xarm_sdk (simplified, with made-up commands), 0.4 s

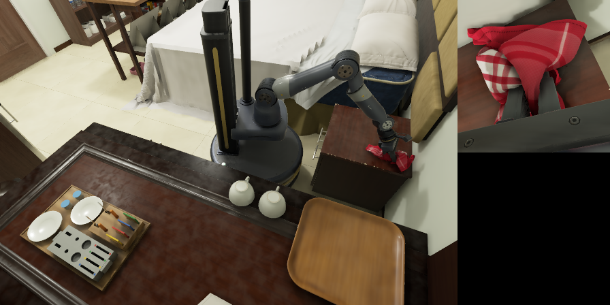R 693 -193 20, 49 -26 -83, -47 -88 0, 11. Base. Camera 34 -1028 996, -13 64 -75, 99 11 -8
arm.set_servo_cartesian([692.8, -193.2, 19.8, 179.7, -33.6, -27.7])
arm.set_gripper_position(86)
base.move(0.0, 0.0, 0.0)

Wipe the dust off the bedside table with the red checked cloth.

arm.set_servo_cartesian([732.2, -93.2, 18.4, 180.1, -35.4, -25.3])
arm.set_gripper_position(45)
